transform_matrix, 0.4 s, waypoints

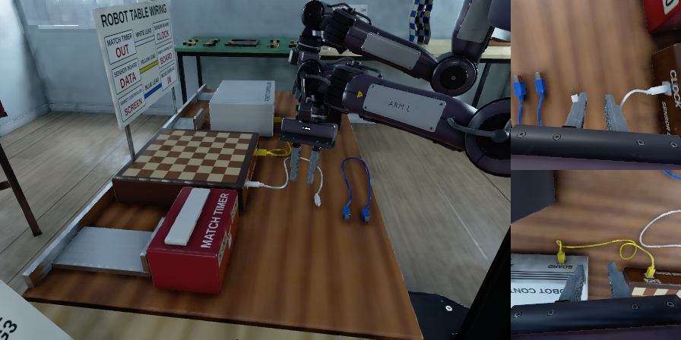R 471 -335 933, 20 4 -98, -20 98 0, 34. L 446 -4 847, 8 30 -95, 96 -27 -1, 26. Base. Camera 459 613 1216, 12 -86 -50, -99 -14 -1
right matrix: -0.959 -0.200 0.199 0.471 -0.196 0.980 0.039 -0.335 -0.203 -0.002 -0.979 0.933; gripper: 0.034
left matrix: 0.256 0.964 0.076 0.446 0.917 -0.267 0.297 -0.004 0.306 -0.006 -0.952 0.847; gripper: 0.026
base: 0.000 0.000 0.000

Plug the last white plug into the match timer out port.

left matrix: -0.115 0.992 -0.044 0.405 0.942 0.123 0.312 -0.006 0.315 -0.006 -0.949 0.827
